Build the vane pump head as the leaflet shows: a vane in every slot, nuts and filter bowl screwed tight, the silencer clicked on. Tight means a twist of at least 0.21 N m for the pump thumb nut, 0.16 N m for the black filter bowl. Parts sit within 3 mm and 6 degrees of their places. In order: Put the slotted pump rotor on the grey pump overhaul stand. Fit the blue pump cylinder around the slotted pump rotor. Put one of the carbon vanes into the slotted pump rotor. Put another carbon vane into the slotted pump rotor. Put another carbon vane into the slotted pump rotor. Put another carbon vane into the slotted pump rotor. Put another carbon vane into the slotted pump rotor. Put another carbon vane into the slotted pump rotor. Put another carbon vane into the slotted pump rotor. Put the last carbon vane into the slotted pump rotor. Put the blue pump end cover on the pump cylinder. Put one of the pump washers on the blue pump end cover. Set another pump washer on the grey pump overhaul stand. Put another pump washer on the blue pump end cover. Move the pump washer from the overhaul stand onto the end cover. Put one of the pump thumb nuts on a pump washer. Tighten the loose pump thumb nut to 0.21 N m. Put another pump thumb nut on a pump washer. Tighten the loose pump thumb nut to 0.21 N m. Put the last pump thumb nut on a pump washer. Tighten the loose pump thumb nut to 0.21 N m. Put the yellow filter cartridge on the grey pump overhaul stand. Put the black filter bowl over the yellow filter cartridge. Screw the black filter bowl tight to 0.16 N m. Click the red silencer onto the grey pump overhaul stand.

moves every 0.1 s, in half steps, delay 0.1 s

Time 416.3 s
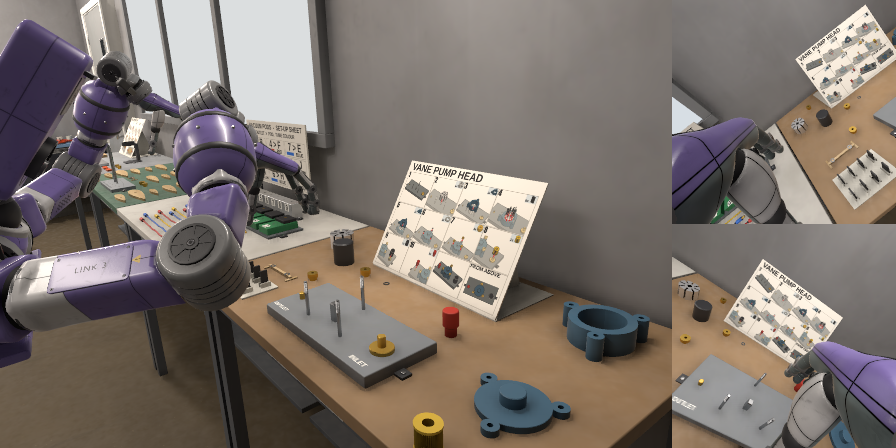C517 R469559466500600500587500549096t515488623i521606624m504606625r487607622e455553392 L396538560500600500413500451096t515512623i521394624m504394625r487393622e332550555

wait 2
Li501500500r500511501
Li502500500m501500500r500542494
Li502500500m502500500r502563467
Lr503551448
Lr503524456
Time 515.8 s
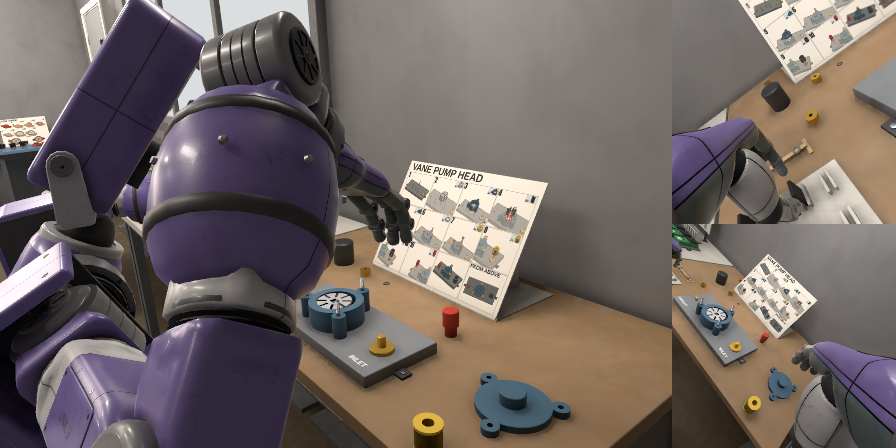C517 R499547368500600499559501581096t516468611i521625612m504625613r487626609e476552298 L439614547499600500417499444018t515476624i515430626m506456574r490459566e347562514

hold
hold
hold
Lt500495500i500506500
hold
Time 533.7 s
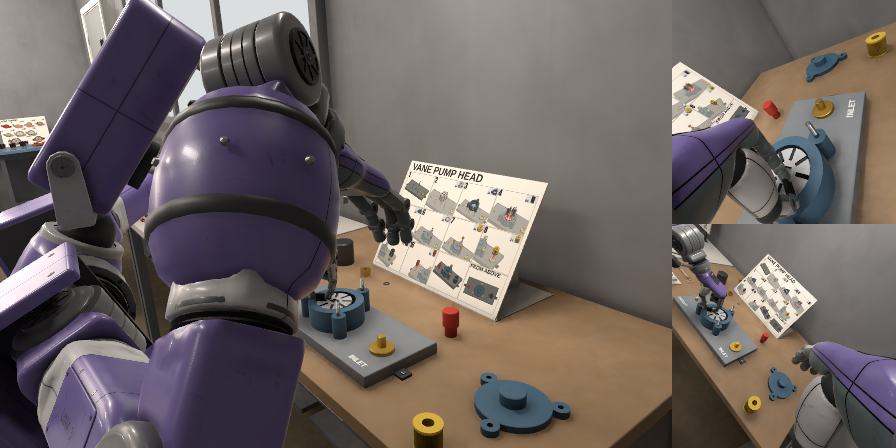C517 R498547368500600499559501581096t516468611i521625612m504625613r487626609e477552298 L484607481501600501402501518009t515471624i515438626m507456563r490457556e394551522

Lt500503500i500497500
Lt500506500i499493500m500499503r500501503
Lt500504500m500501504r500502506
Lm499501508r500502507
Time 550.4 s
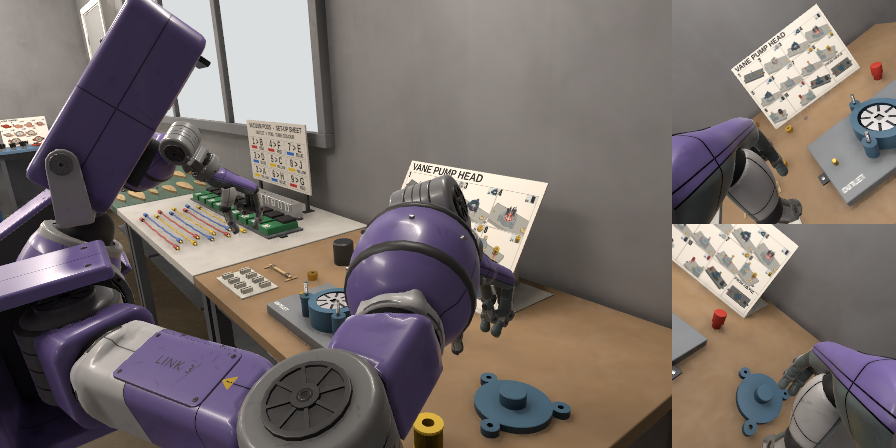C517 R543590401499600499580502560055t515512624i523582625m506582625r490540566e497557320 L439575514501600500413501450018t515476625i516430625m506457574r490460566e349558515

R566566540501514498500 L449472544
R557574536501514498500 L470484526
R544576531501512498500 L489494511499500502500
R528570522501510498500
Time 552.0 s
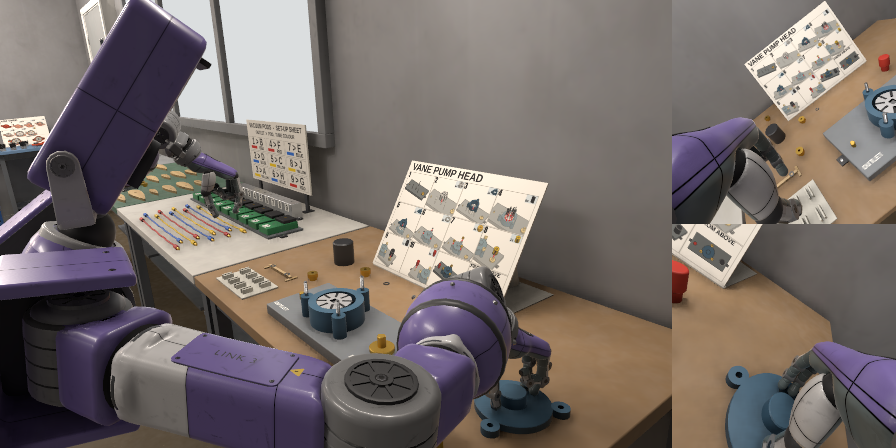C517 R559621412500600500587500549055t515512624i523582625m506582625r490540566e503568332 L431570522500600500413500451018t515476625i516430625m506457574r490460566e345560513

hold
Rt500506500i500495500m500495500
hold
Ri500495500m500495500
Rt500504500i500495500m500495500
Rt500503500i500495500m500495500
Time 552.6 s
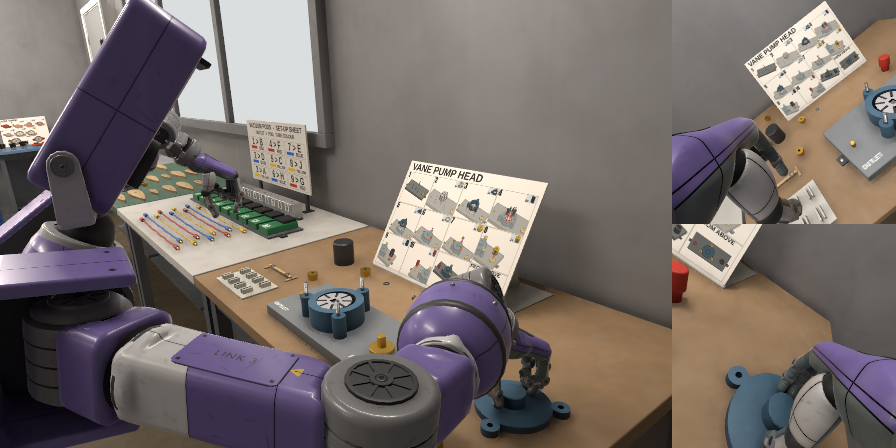C517 R559621412500600500587500549045t515517624i523577625m506577625r490540566e503568332 L431570522500600500413500451018t515476625i516430625m506457574r490460566e345560513

Rt500503500i500495500m500495500
Rt500504500i500495500m500495500
Rt500499500i500495500m500495500
Ri500495500m500495500
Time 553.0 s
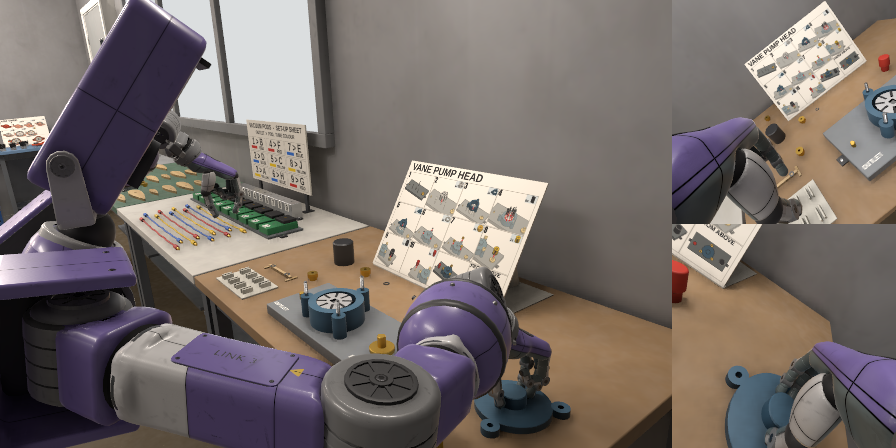C517 R558621412500600500587500549036t515519624i524571625m506571625r490540566e503568332 L431570522500600500413500451018t515476625i516430625m506457574r490460566e345560513

Rt500507499i500497499m500497499
Rt502524495i499492498m500492497r500500497
Rt503538488i498486496m499486494
Rt504540486i498483495m499483493r500500497
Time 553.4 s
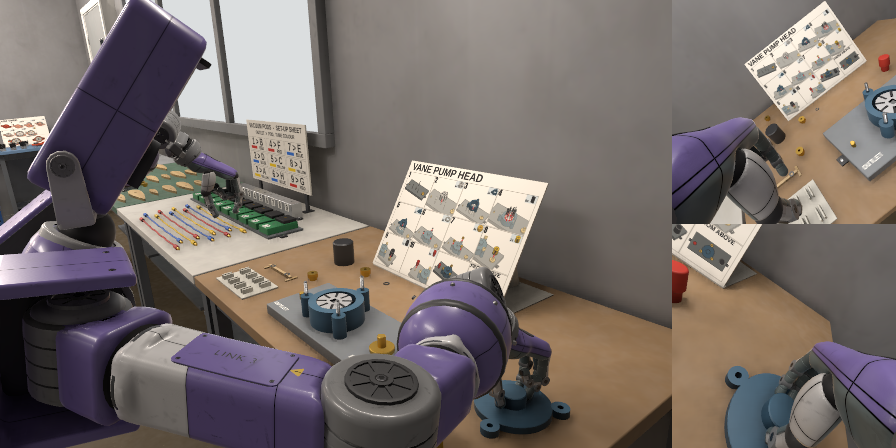C517 R558621412500600500587500549032t515521624i524569625m506569625r490540564e503568332 L431570522500600500413500451018t515476625i516430625m506457574r490460566e345560513

Rt504539485i498480494m499481492r500500497
Rr500500497
Rt504539485r500500497
Rr500500497
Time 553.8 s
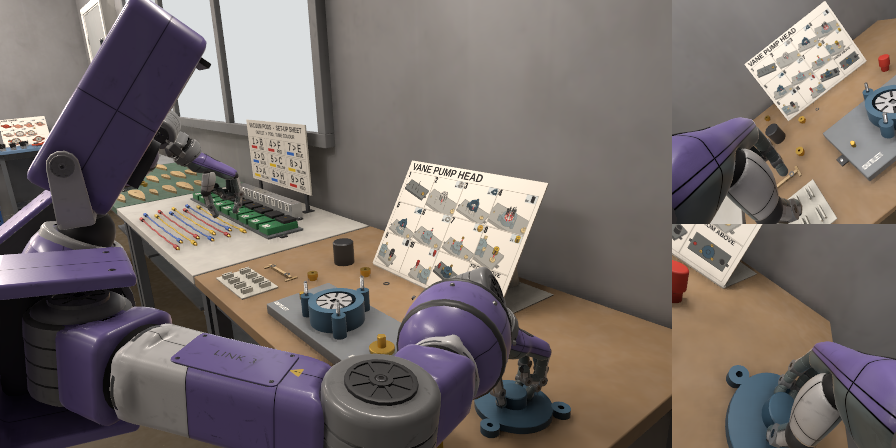C517 R558621412500600500587500549031t515522624i525568625m506569625r490540560e503568332 L431570522500600500413500451018t515476625i516430625m506457574r490460566e345560513

R500490500498498499500
R497474501r500501497
R497448503501494498500
R496426505501488498500
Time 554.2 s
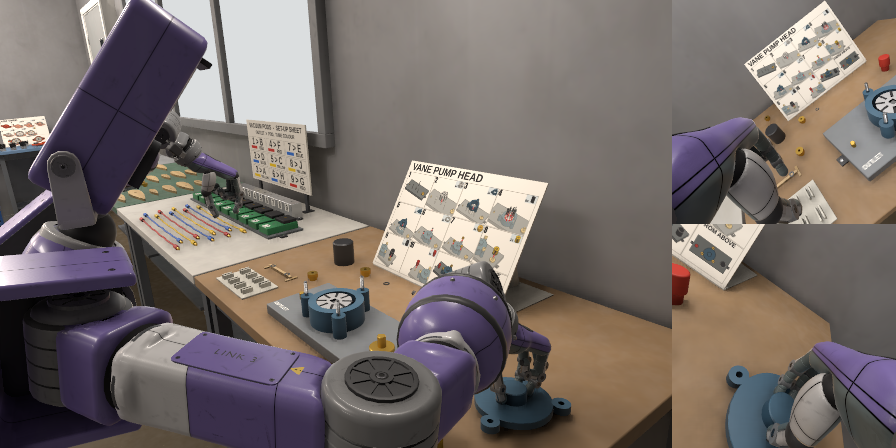C517 R558616412500600500586500551031t515522624i525568625m506569625r490541557e503566332 L431571522500600500413500451018t515476625i516430625m506457574r490460566e345560513

R490410513500482500500r500501499
R478398528500478500500e503458508
R461404542500476500500
R448418554500476500500i496480493r500501499
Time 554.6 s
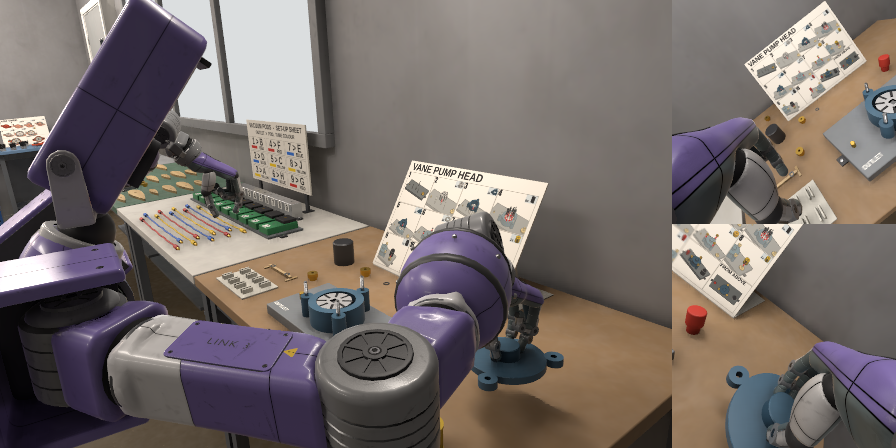C517 R554597417501600500578499563031t515522624i525568625m505569625r490542556e504559334 L431570522500600500413500451018t515476625i516430625m506457574r490460566e345560513

R437444563499476502500
R431462569500476500500
R425480571500476500500
R421492571500478500500
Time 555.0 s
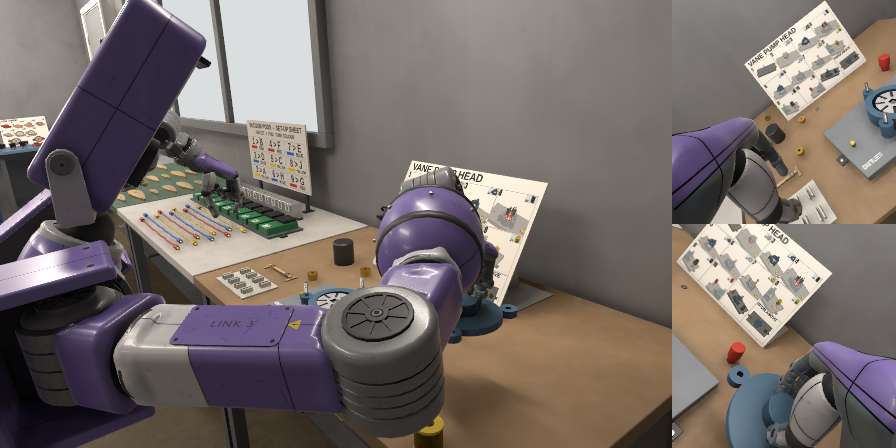C517 R540589431501600499566500575031t515522624i524568625m505569625r490543555e506556341 L431571522500600500413500451018t515476625i516430625m506457574r490460566e345560513

R417498576501476503500e510492545
R421498578501476503500
R425496577500476500500
R429494577500478500500 L500500500
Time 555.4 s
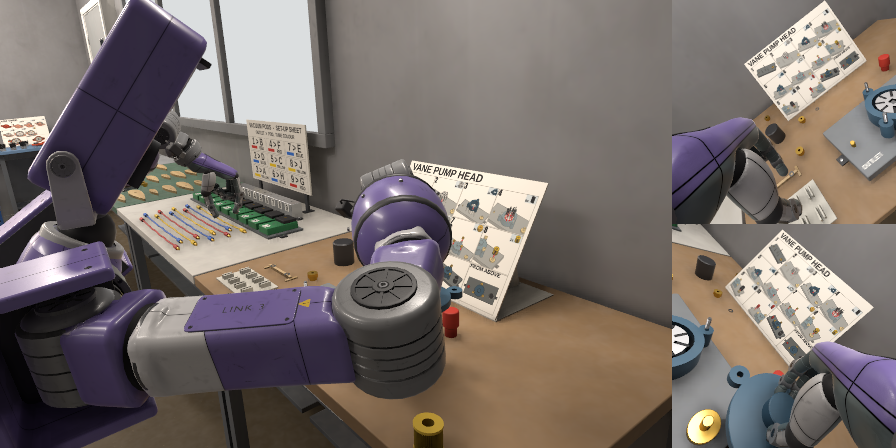C517 R523589447500600500552500586031t515522624i524568625m505569625r490543555e508554352 L431570522500600500413500451018t515476625i516430625m506457574r490460566e345560513

R429496579500476500500
R426496580500476500500
R426498575502478501500
R424500575502478501500
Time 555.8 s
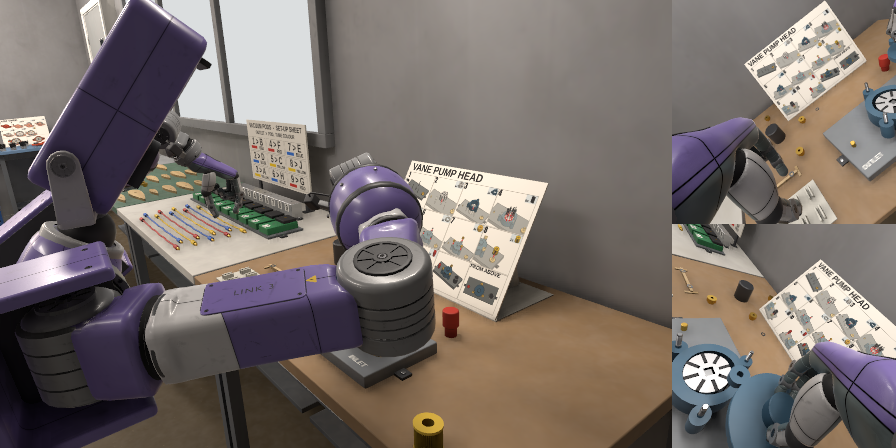C517 R508588464500600499536500593031t515522624i524568625m505569625r490543555e508554368 L431571522500600500413500451018t515476625i516430625m506457574r490460566e345560513

R424504570500478500500e489494569
R426506569500478500500e485492567
R438510557502482501500e486500555
R460520535502488501500e491514537
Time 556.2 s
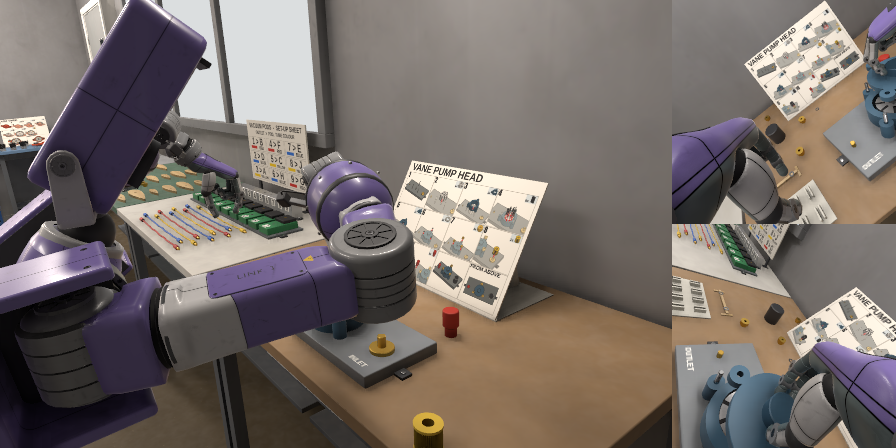C517 R493590478500600500522500598031t515522624i524568625m505569625r490543555e505553382 L431571522500600500413500451018t515476625i516430625m506457574r490460566e345560513

R480522518500494500500e496516520
R493512506e499510508
Re500500500
hold
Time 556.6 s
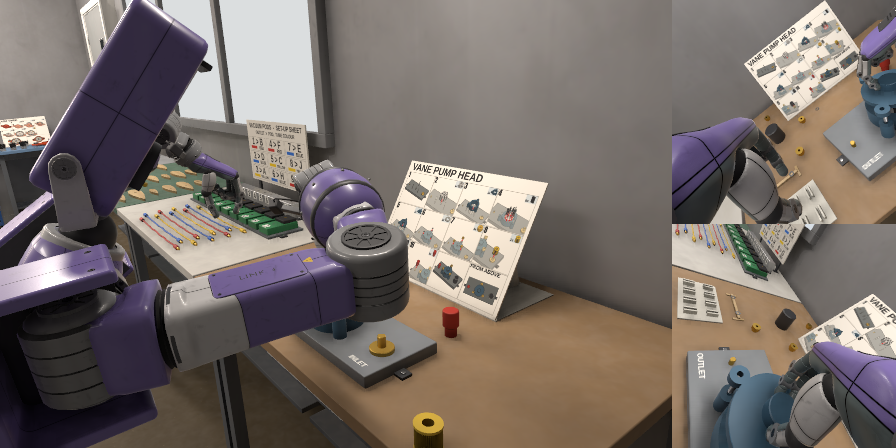C517 R490594480500600499519501598031t515522624i524568625m505569625r490543555e505556385 L431571522500600500413500451018t515476625i516430625m506457574r490460566e345561513

hold
R503498499502496501500
R506502496503494503500
R507506494503494503500
R504506495
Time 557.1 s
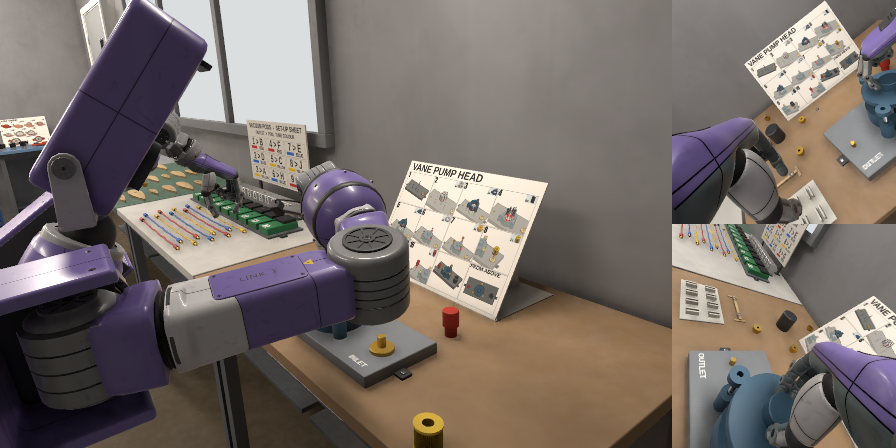C517 R491594480499600501517500599031t515522624i524568625m505569625r490543555e506557383 L431571522500600500413500451018t515476625i516430625m506457574r490460566e345561513

R501506498
R500506500
R500508500
R501508498
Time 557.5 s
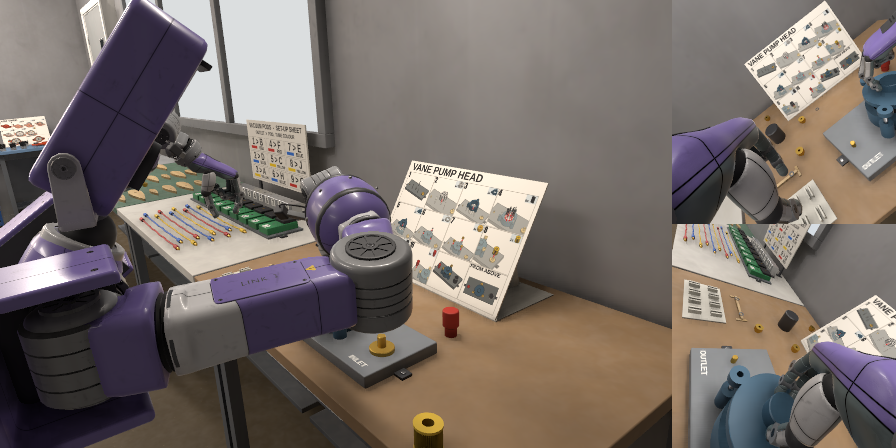C517 R491596480499600501516499599031t515522624i524568625m505569625r490543555e506558383 L431571522500600500413500451018t515476625i516430625m506457574r490460566e345561513

R501506498
R501508498
R501508498
R501508498
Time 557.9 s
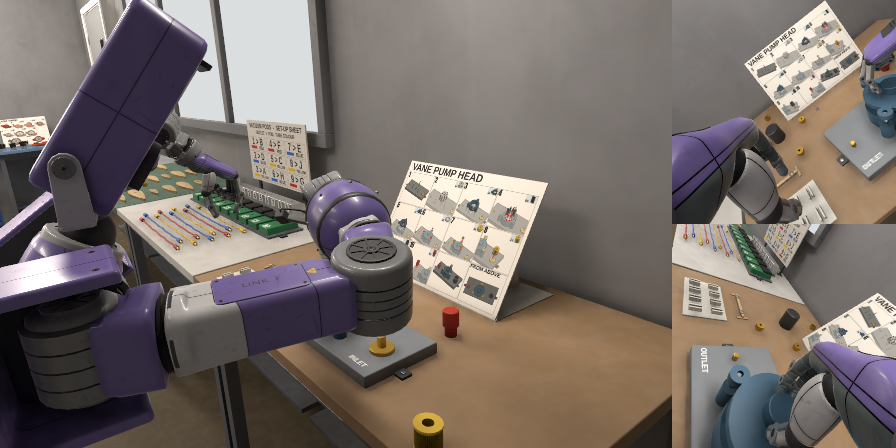C517 R491598480498600501516499599031t515523624i524568625m505569625r490543555e506560382 L431571522500600500413500451018t515476625i516430625m506457574r490460566e345561513

R501508498
R501510498
R501508498
R501508498
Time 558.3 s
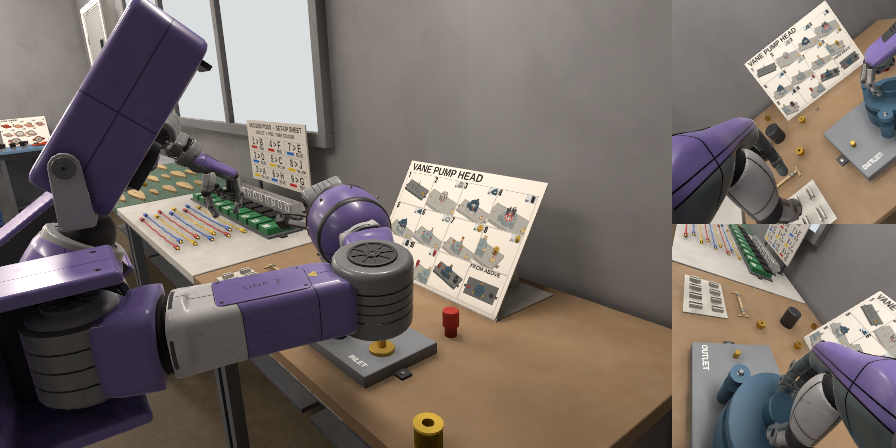C517 R491600480498600501516499599031t515523624i524568625m505569625r490543555e506561382 L431571522500600500413500451018t515476625i516430625m506457574r490460566e345561513

R501508498
R501508498
R501508498
R501508498
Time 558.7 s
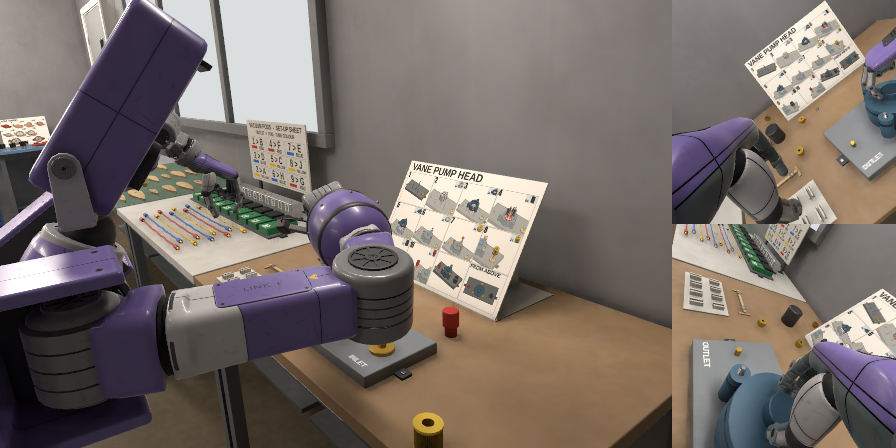C517 R491602480498600501516499599031t515523624i524568625m505569625r490543555e506562382 L431571522500600500413500451018t515476625i516430625m506457574r490460566e345561513

hold
R501502498
Ri496478492
hold
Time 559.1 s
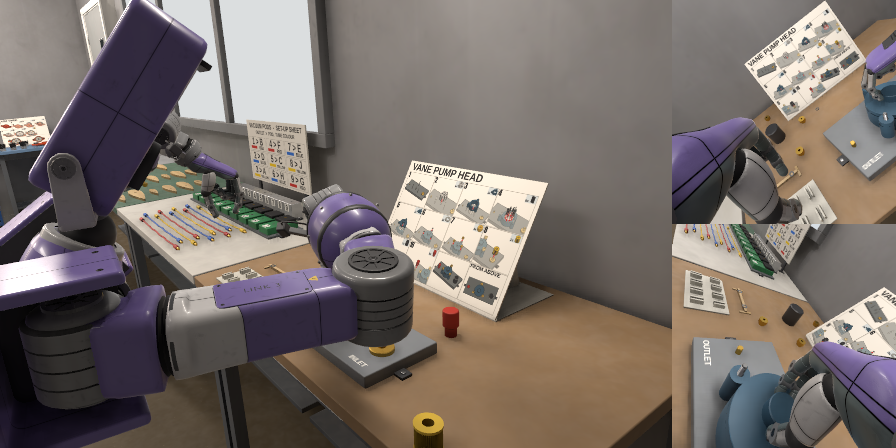C517 R491603480499600501516499599031t515523624i524568625m505569625r490543555e506562382 L431571522500600500413500451018t515476625i516430625m506457574r490460566e345561513

hold
Lt499501500i499498501
Lt499508501i499490502
Lt499521501i499478501
Lt500530499i500471498
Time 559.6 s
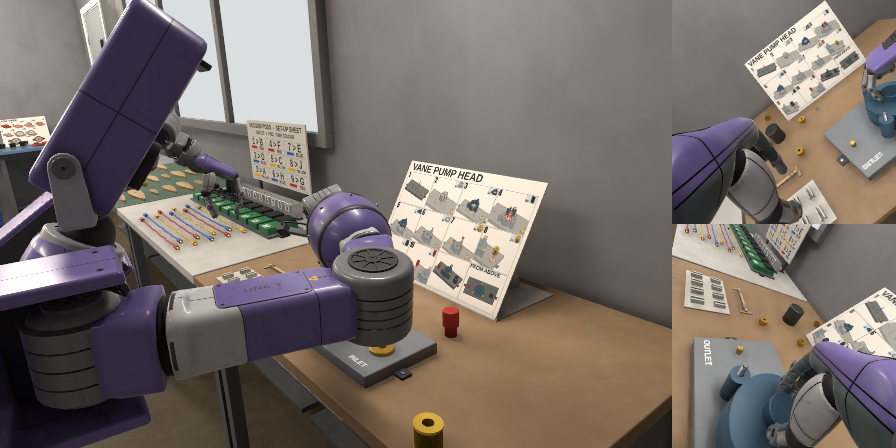C517 R491603480498600501515499599031t515523624i523569625m505569625r490543555e506562382 L431571522500600500413500451031t514484626i515419627m506457574r490460566e345561513

Lt501528498i501475497
hold
hold
hold
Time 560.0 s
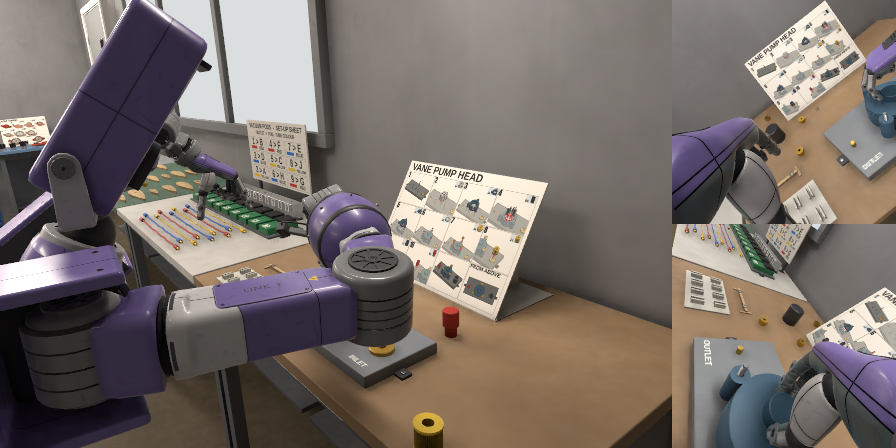C517 R491603480498600501515499599031t515523624i523569625m505569625r490543555e506562382 L431571522500600500413500451071t515512623i516395624m506456574r490460566e345561513

hold
hold
hold
hold
hold
hold
R500498500500500500500
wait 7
R500500500t503532489i498483494m501484494 Lt499492502i499507502
Rt501513497i499493498m501494498 Lt499487502i499513502
Rt500499500i500501500m500501500 Lt500485500i500516498
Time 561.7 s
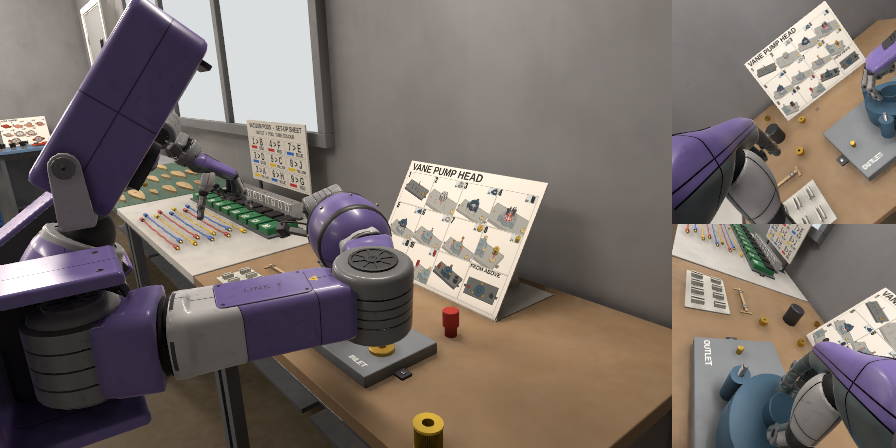C517 R491603480499600501515499599032t515522624i523569625m505569625r490543555e506562382 L431571522500600500413500451061t515506624i515402626m506456574r490460566e345561513

Rt500499500i500501500 Lt500488495i500511495
Rt500499500i500502500m499501500 Lt500490490i500509489
Rt500499500i500502500m500502500 Lt501489484i501510485
Rt500495500i499505500m500505500r500500501 Lt501490487i501511488
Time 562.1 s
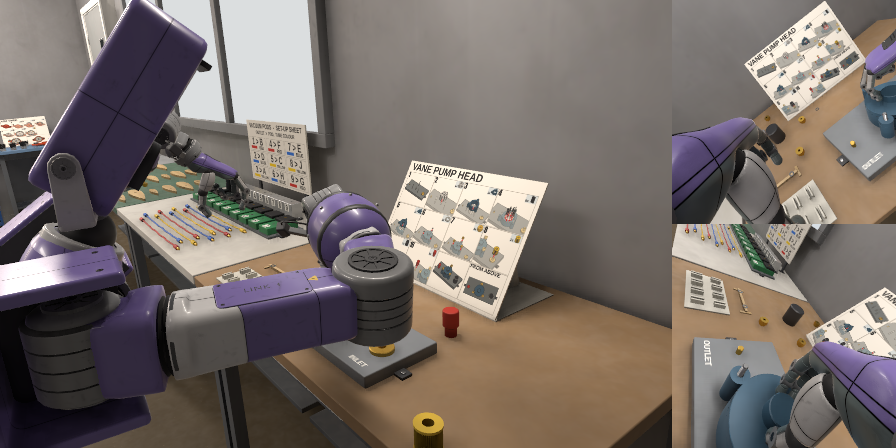C517 R491603480499600501515499599037t515520624i523571625m505571625r490543555e506562382 L431571522500600500413500451036t516489615i515419615m506456574r490460566e345561513

Rt500490500i500509500m501511500r500499505 Lt501488491i501510493
Rt500493500m501508500 Lt501489497i501509498
Rt501497500r500499505 Lt501489499i501508500
Rt501501500r500499505 Lt501492500
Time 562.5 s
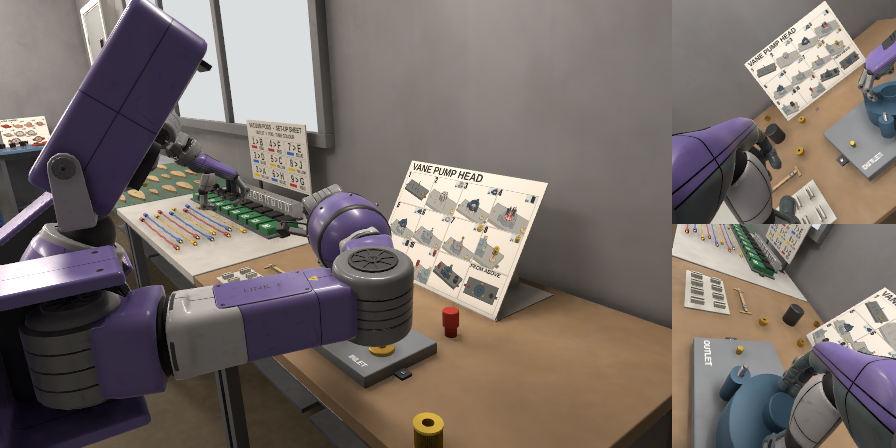C517 R491603480498600501515499599054t515512624i523580625m506581625r490542560e506562382 L431571522500600500413500451017t517475607i517431608m506456574r490460566e345561513

Rr500499505 Li501505500
Rt500501500r500499504 Lt500503499i501505498m500500499r500500499
Lt499505500i500502500m500500501r500500501
Lt500499500m500500501
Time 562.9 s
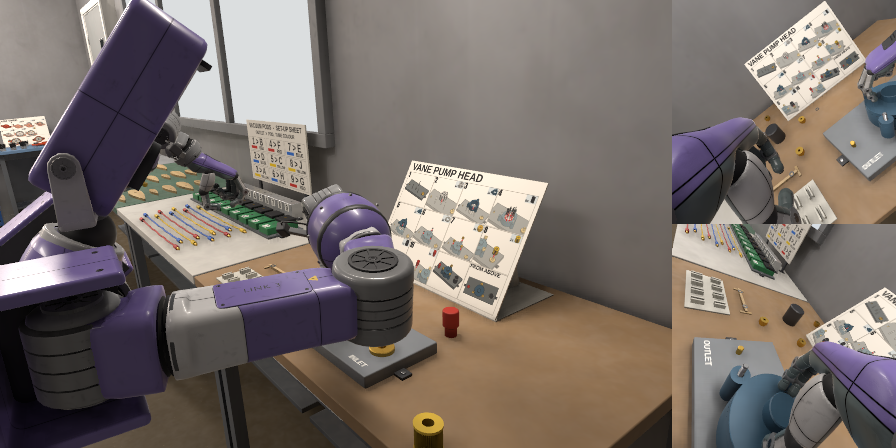C517 R491603480498600501515499599053t515513624i523580625m506581625r490540566e506562382 L431571522500600500413500451013t517474606i518436607m506457574r490460565e345561513

Lm500500501r500500501
Li500501500
Lt501493497i502508496m500500498r500500498
R500498500 L500502500500502500500t500499500i500501500m500500499r500500499
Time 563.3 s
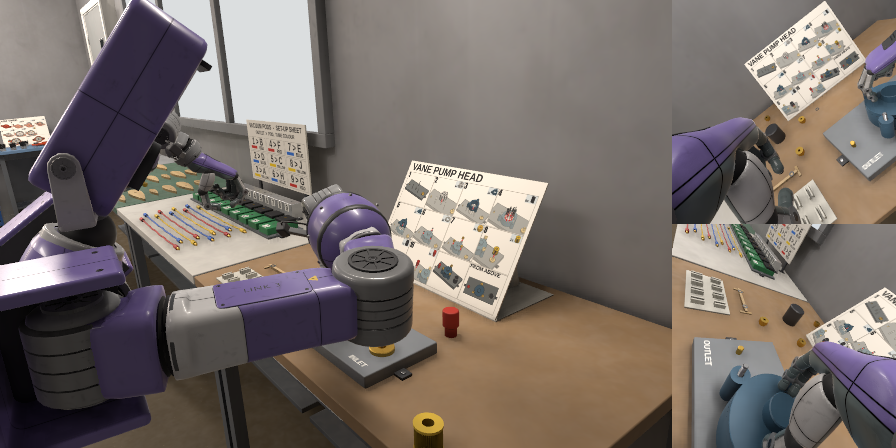C517 R491603480498600501515499599052t515513624i523580625m506581625r490540566e506562382 L431571522500600500413500451008t517470606i518437607m506457574r490460566e345561513

R502484501 L500512496500514500500
R505466498 L497524490500528500500i499496502m500500501r500500501
R506452485498504499500 L497532490501534498500
R505442467498506499500 L497534490501536498500
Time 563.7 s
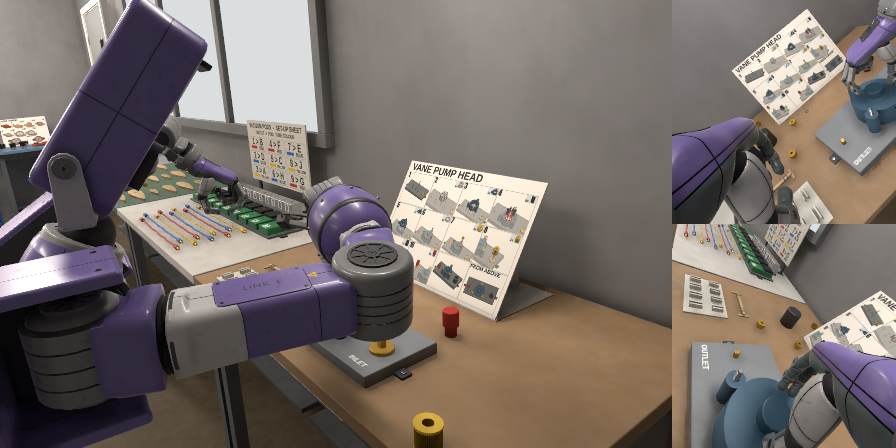C517 R492597479499600501516500599052t515513624i523580625m506581625r490540566e506559382 L431575520500600500406500466008t517470607i518436608m506457574r490460566e342563511

R505438441500510500500 L499536487500538500500
R506442416500512500500 L502536486500536500500
R509446398500512500500 L502538486498536499500
R509452393500512500500 L502538486499536497500
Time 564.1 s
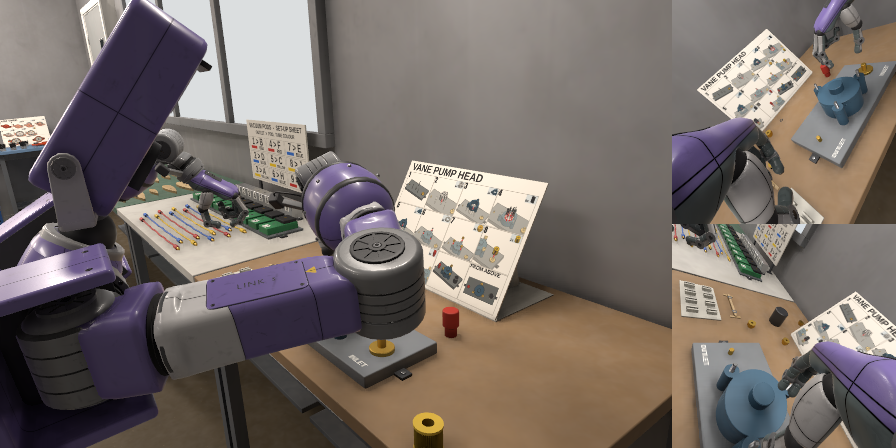C517 R493585463499600501524499597052t515513624i523580625m506581625r490540566e508553367 L431583517500600500400500493008t517470607i518436608m506457574r490460566e339565509

R508456391497512501500 L503538486501536498500
R505458388497512501500 L503538488500538500500
R504458391497512501500 L503536488500536500500
R505458392498512499500e477482402 L503538488500536500500
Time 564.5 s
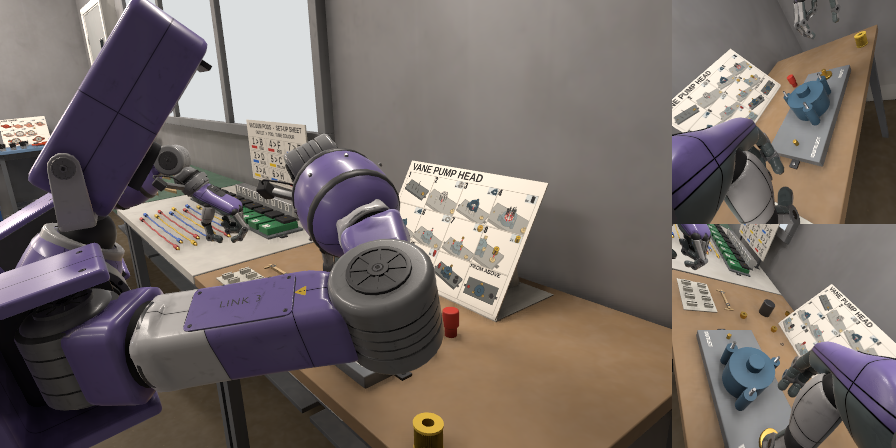C517 R494576440500600501533499595052t515513624i523580625m506581625r490540566e507550347 L431591515501600500402501520008t517470607i518436608m506457574r490460566e339565509

R507456393498512499500e471484402 L501538487500536500500
R508456397497512501500e466486408 L501536487498536499500
R506456395499512502500 L500536489498538499500
R505460394497512501500 L500534489501538498500
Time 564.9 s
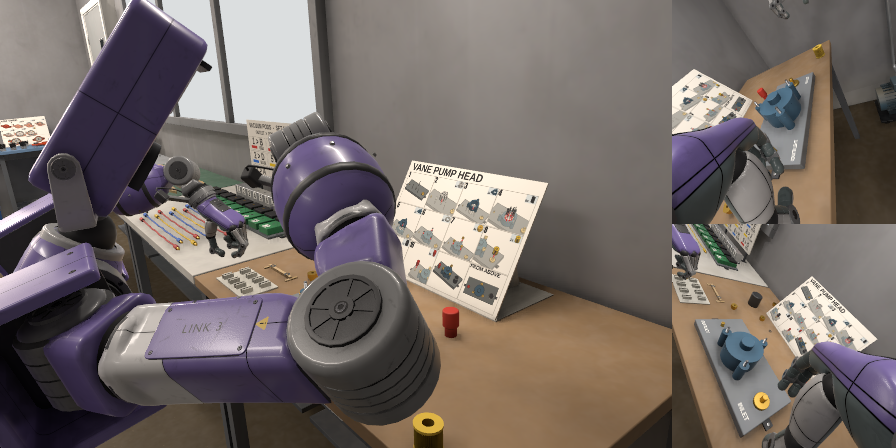C517 R496567418500600502541499591052t515513624i523580625m506581625r490540566e500547326 L431598512501600499411502545008t517470607i518436608m506457574r490460566e341565510

R505462392497512501500 L500536489501536498500
R508462395498512499500 L501538487500536500500
R509460393498512499500 L502538490500536500500
R510456392497512501500 L500538489500536500500
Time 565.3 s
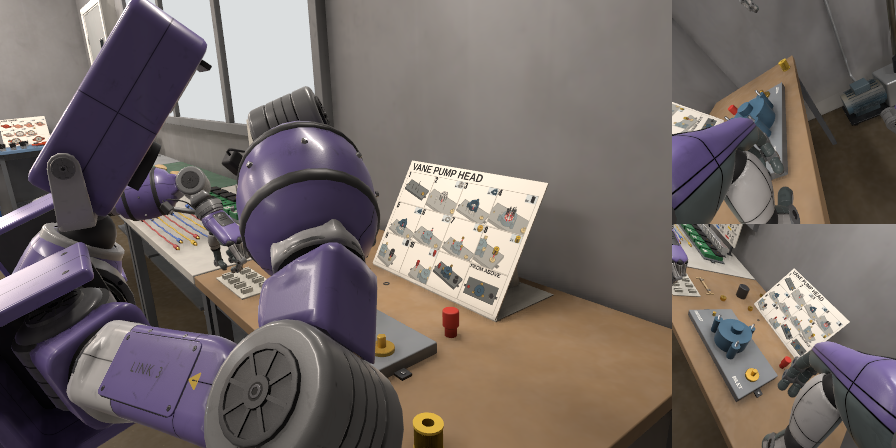C517 R497559395501600501549499587052t515513624i523580625m506581625r490540566e489550309 L432606510502600499426502568008t517470607i518436608m506457574r490460566e344564512

R509458393499512502500 L500536489500536500500
R507460393500512500500 L500534489500536500500
R505466405498512499500 L501520492500522500500
R504468426497510501500 L502508496500508500500
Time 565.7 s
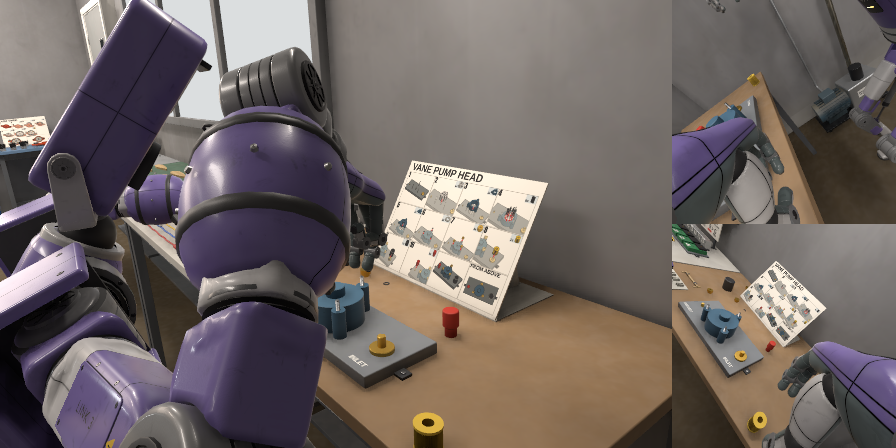C517 R498551374501600501557498582052t515513624i523580625m506581625r490540566e478553299 L432613508502600498443502582008t517470607i518436608m506457574r490460566e349562515

R505478457 L500502500
R502492484
hold
hold
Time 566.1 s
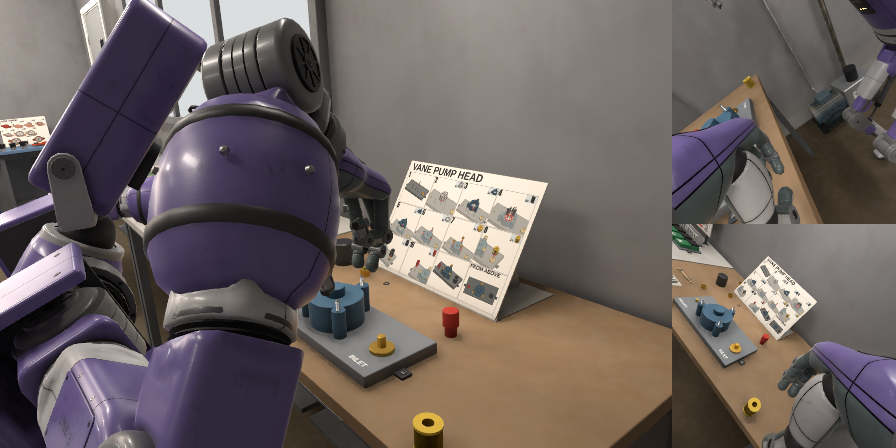C517 R499548368500600500558499581052t515513624i523580625m506581625r490540566e476553297 L432613508502600498444502583008t517470607i518436608m506457574r490460566e349562515

hold
B502502500
B507507500
B512514499
R502500505 B517520499
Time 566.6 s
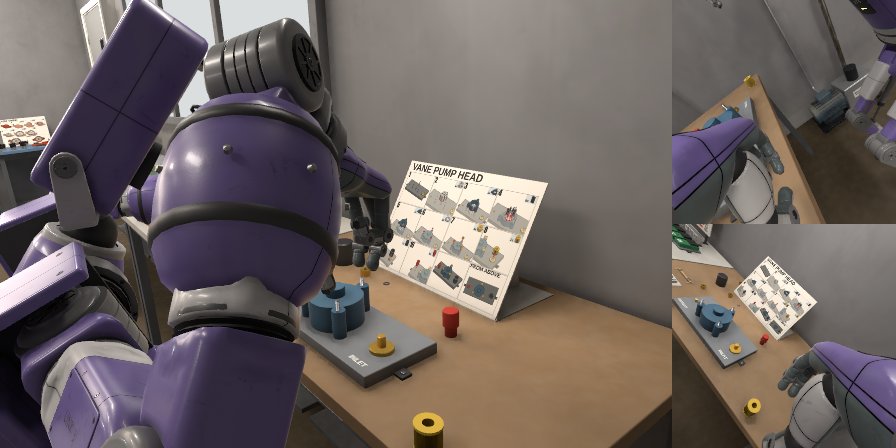C517 R500548371500600501558499581052t515513624i523580625m506581625r490540566e477553301 L433613511502600498444502583008t517470607i518436608m506457574r490460566e350562519

B521525499
B525528499
B529532499
B531534499
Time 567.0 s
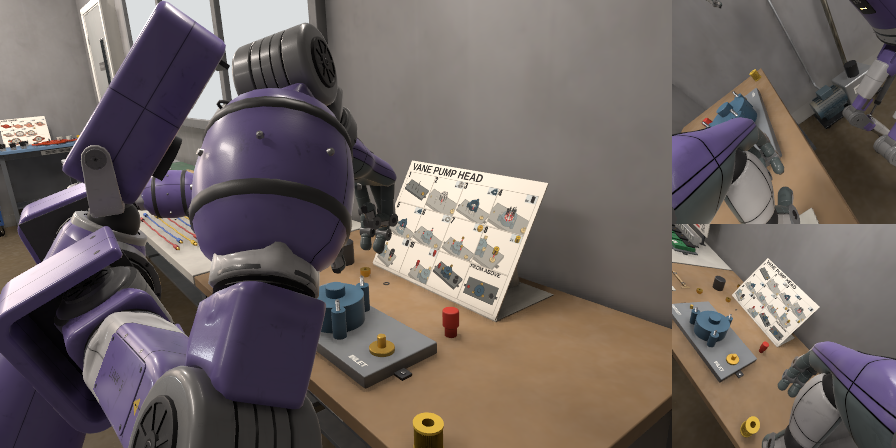C517 R503548386500600501559499581052t515513624i523580625m506581625r490540566e480553316 L436613526502600498444502583008t517470607i518436608m506457574r490460566e354562534

B532536499
B532537499
B532537499
B531536499
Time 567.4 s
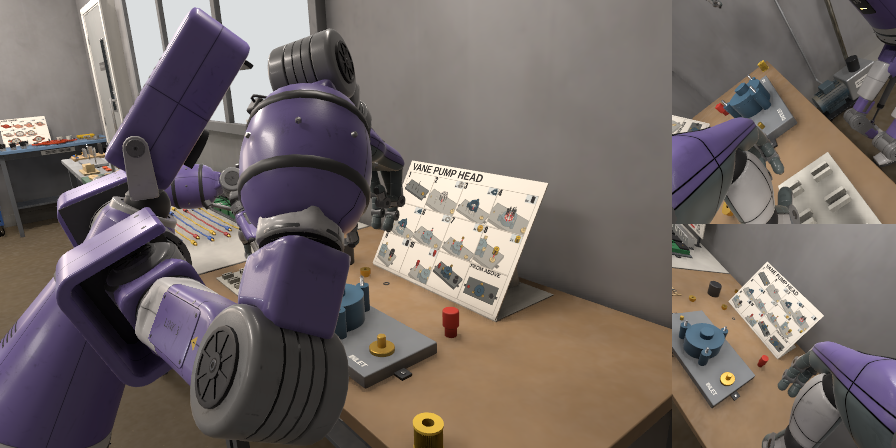C517 R507548406500600500559499581052t515513624i523580625m506581625r490540566e484553336 L441613546502600498444502583008t517470607i518436608m506457574r490460566e358562554

B530534499
B527530499
B523526499
B519521499
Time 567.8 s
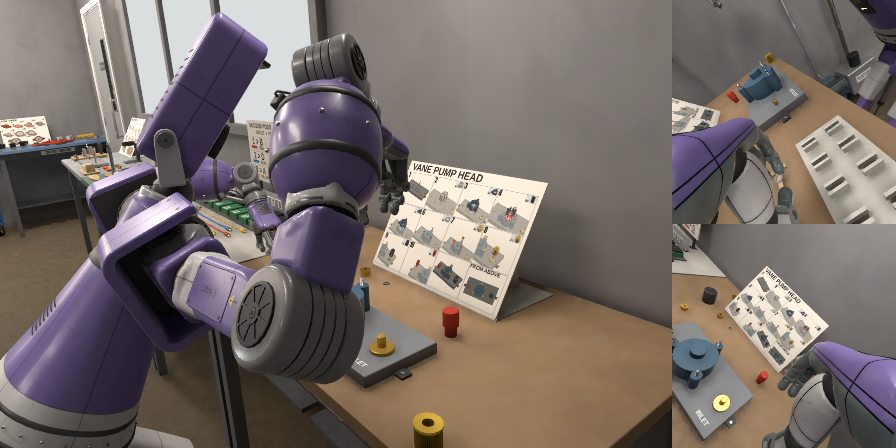C517 R511548424500600500559500581052t515513624i523580625m506581625r490540566e488553353 L445613563502600498445503583008t517470607i518436608m506457574r490460566e363562571

B515517499
B510511500
B504505500
hold
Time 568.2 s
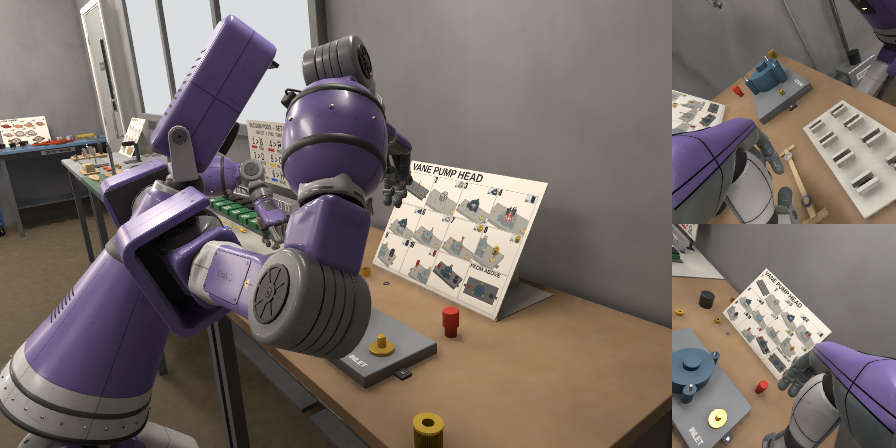C517 R513548430500600500559500581052t515513624i523580625m506581625r490540566e489553359 L447613570502600498445503583008t517470607i518436608m506457574r490460566e364562578

hold
hold
hold
hold
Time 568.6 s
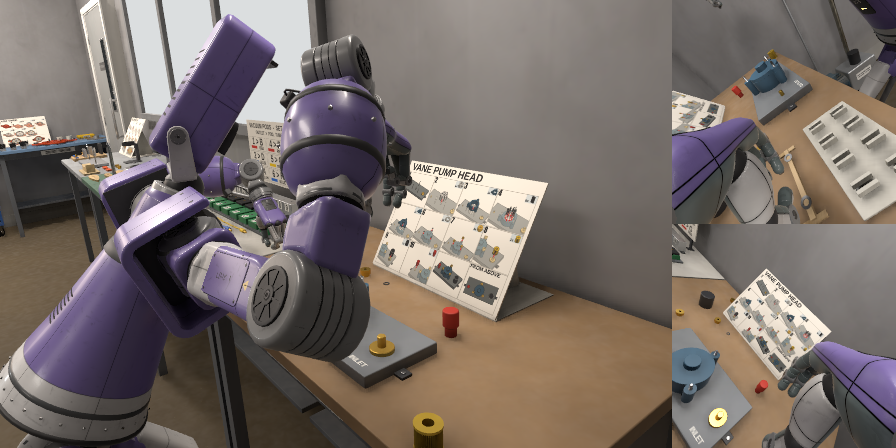C517 R512548429500600500559500581052t515513624i523580625m506581625r490540566e489553359 L447613569502600498445502583008t517470607i518436608m506457574r490460566e364562578

hold
L499522502
L499544504
L496554505500498500500
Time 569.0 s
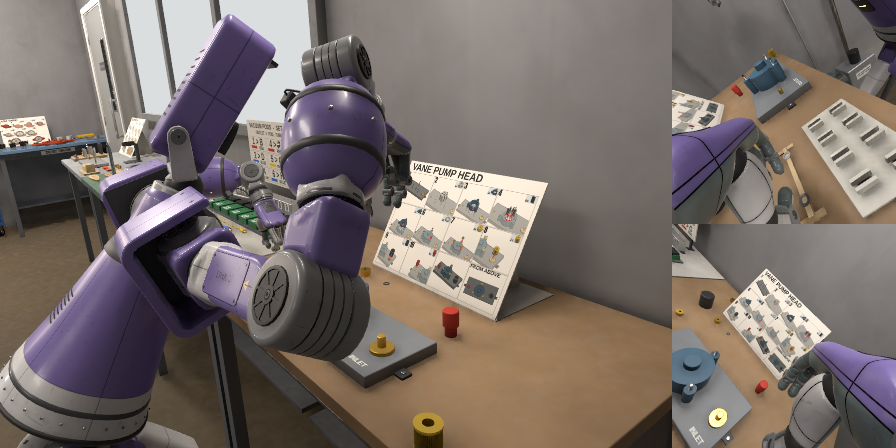C517 R512548429500600500559500581052t515513624i523580625m506581625r490540566e489553359 L447617570501600498445502583008t517470607i518436608m506457574r490460566e364563578

L495548502500498500500
L496530500
hold
hold
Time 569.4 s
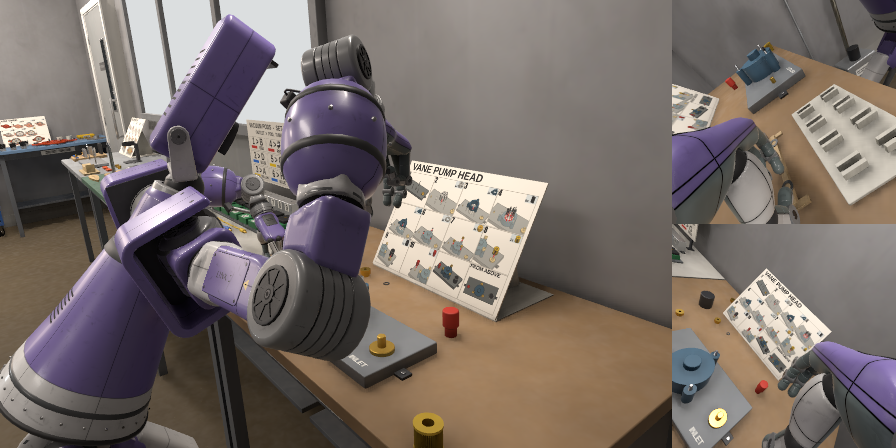C517 R512548429500600500559500581052t515513624i523580625m506581625r490540566e489553359 L446624570501600498444503583008t517470607i518436608m506457574r490460566e364563578

hold
L502502501
L504508500
L505512498
L503510499
L500508500
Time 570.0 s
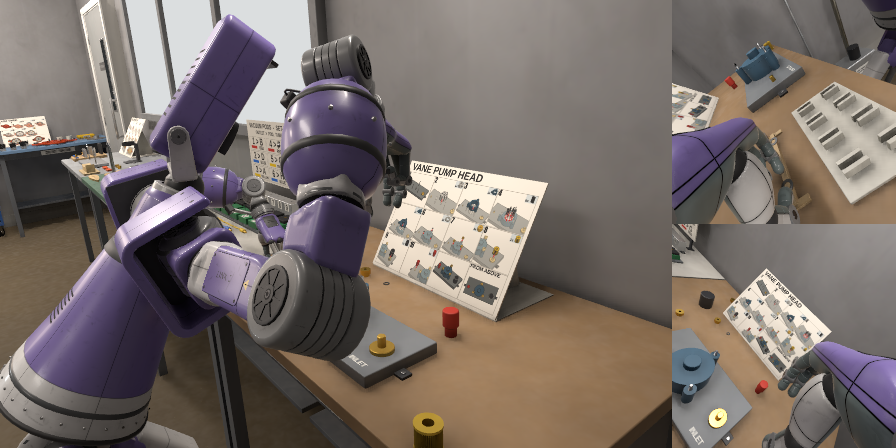C517 R512548429500600500559500581052t515513624i523580625m506581625r490540566e489553359 L447626570501600498444502583008t517470607i518436608m506457574r490460566e365563579

L500508500
L500506500
L500504500
L500500500
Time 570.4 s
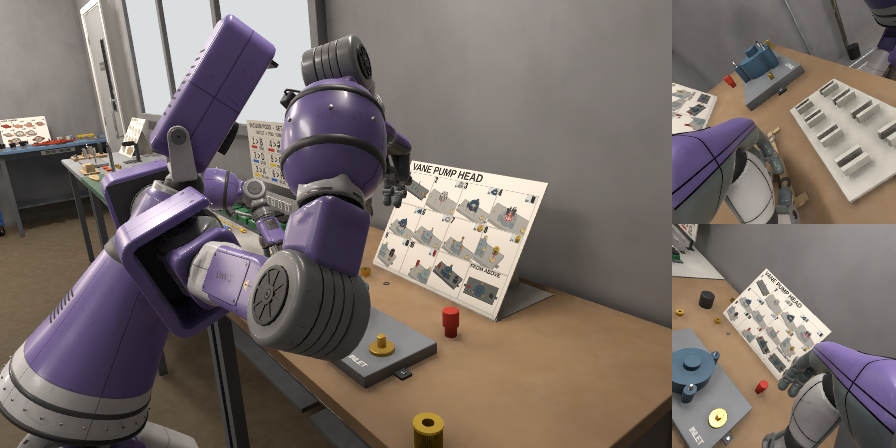C517 R512548429500600500559500581052t515513624i523580625m506581625r490540566e489553359 L447627570501600498444502583009t517471606i518436608m506457574r490460566e366563579

hold
hold
Lt500501500
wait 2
Lt500495500i500505500
L500504500
Li500505500
Li500505500
Lt500502500i500501500
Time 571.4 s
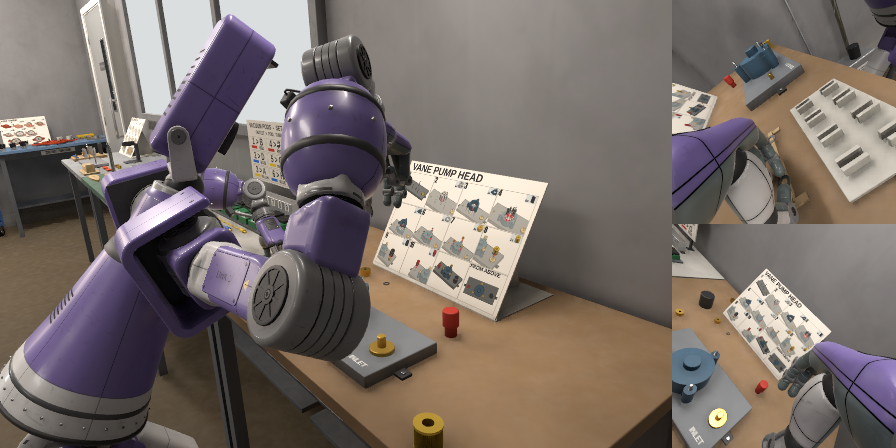C517 R512548429500600500559500581052t515513624i523580625m506581625r490540566e489553359 L447627570502600498444503583003t517467606i518440608m506457574r490460566e366563579

Lt501500498i501503498m500500498r500500498
Lt501499498m500500497r500500497
L497500501t501497499i501504499m500500497
L497492501t500497499m500500497r500500497
